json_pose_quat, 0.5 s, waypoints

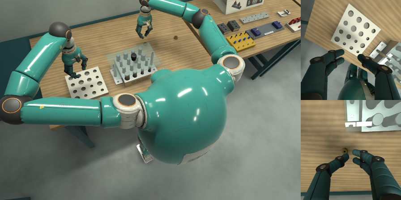R 547 -82 983, 0 0 -100, -1 100 0, 7, tips 0 -13 146, 12 11 147, -12 12 147. L 355 349 1067, 0 0 -100, 49 -87 0, 32, tips 0 25 146, 12 -24 146, -12 -24 147. Base. Camera -210 302 1771, 37 -26 -89, -43 -90 8
{"right": {"position": [0.547, -0.082, 0.983], "rotation": [0.000, -0.004, 1.000, -0.001], "gripper": 0.007, "thumb": [0.000, -0.013, 0.146], "index": [0.012, 0.011, 0.147], "middle": [-0.012, 0.012, 0.147]}, "left": {"position": [0.355, 0.349, 1.067], "rotation": [0.001, 0.967, 0.255, -0.001], "gripper": 0.032, "thumb": [0.000, 0.025, 0.146], "index": [0.012, -0.024, 0.146], "middle": [-0.012, -0.024, 0.147]}, "base": [0.000, 0.000, 0.000]}

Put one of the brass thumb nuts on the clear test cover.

{"right": {"position": [0.576, -0.122, 0.923], "rotation": [-0.001, 0.152, 0.988, 0.000], "gripper": 0.039, "thumb": [0.000, -0.029, 0.146], "index": [0.012, 0.028, 0.147], "middle": [-0.012, 0.028, 0.147]}, "left": {"thumb": [0.000, 0.025, 0.145]}}
